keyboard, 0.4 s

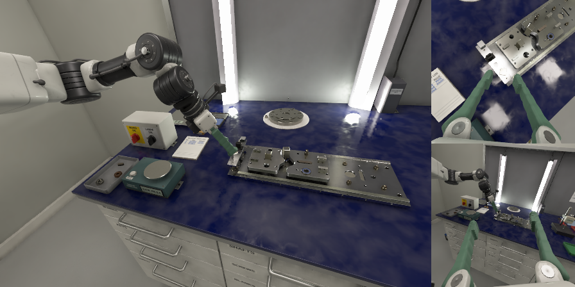R 5 156 -43, 8 7 99, 95 -31 -6, 124. L -7 356 514, 44 88 18, 38 0 -92, 50. Camera 463, -7 56 83, 99 12 0

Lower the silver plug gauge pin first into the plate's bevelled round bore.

L> d1 f3 w1 x6
